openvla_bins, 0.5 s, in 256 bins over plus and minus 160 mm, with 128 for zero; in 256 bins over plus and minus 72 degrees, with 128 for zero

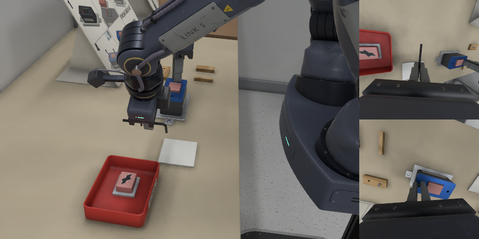R -7 -119 1002, -6 84 54, 24 54 -81, 9. L -64 6 778, -1 53 85, 13 -84 53, 4. Base. Camera 521, 6 -84 -54

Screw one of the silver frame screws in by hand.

128 128 128 128 127 127 55 128 128 128 128 128 128 0 128 128 128
